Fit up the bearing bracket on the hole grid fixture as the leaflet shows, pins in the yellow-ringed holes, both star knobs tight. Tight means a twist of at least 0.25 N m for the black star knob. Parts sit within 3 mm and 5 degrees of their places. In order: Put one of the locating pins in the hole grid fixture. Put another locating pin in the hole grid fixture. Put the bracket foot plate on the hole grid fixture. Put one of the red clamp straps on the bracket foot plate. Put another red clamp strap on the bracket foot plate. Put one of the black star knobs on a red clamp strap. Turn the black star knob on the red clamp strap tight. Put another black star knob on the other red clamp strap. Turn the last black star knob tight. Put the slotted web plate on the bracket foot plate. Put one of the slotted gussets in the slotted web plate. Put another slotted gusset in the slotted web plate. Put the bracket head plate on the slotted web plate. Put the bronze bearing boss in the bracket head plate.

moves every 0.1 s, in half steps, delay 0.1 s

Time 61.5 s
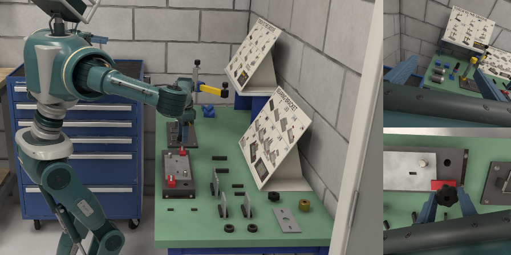C521 R498668641499600500467500594039e490605567 L400601779598513512513492401110e326656736

R500502500
R503506500503500500500
R504510498
R503512497
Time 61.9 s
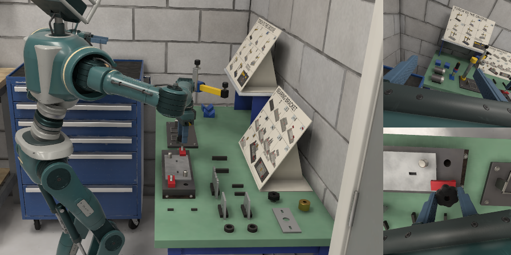C521 R498668641499600500466499594039e490605567 L400601779598513512513492401110e326656736

R500512500
R500512500
R500512500
R500512500
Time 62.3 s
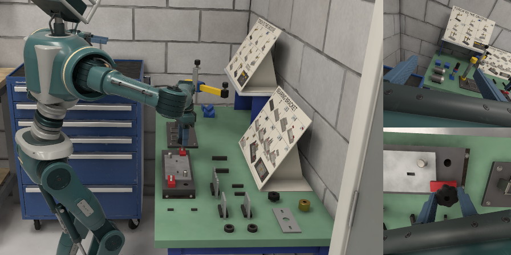C521 R498671641499600501466499594039e490606567 L400601779598513512513492401110e326656736

R500510500
R500510500
R500512500
R500512500
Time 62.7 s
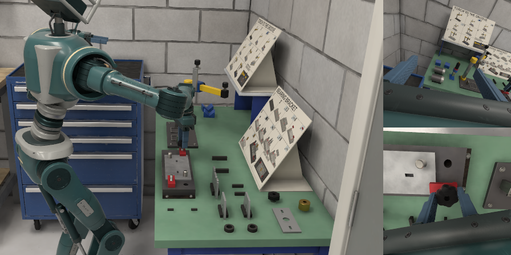C521 R498673641499600501467499594039e490607567 L400601779598513512513492401110e326656736

R500508500
R500500500
hold
hold
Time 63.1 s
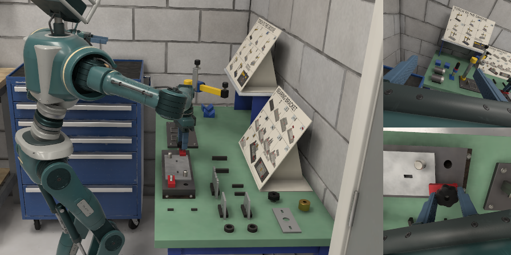C521 R498674641499600501467499594039e490607567 L400601779598513512513492401110e326656736

hold
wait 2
R501500501500528500500
R501500501500558500500
R501500501500584500500
